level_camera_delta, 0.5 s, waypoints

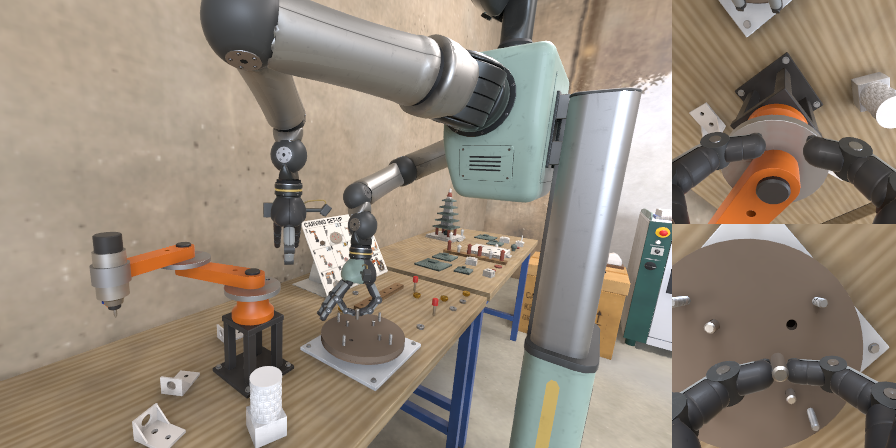R 66 388 763, -4 98 -22, -98 -8 -19, 5, tips 0 -15 129, 23 89 140, 0 8 131, -23 89 140. L -100 224 691, 0 100 0, 18 0 -98, 23, tips 0 22 129, 23 -102 129, 0 -19 131, -23 -102 129. Base. Camera 496, 1 19 98, 100 -4 0

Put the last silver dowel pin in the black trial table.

R487539482500500500495t500503499i500500500m500497499r500500500 L500500501t500500500m500500500r500500500 B500500500
